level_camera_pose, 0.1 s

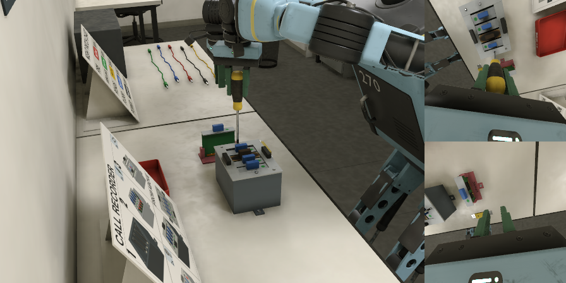R 6 502 1297, 0 100 0, -26 0 97, 24. L 48 442 1077, -1 100 1, -96 -2 27, 29. Base. Camera 702, -2 48 88, 100 4 0
R501625574500600500474500597024 L512611519499600501404498527029 B500500500

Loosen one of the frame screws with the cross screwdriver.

R501626574501600500474500597024 L512612519499600501401498512000
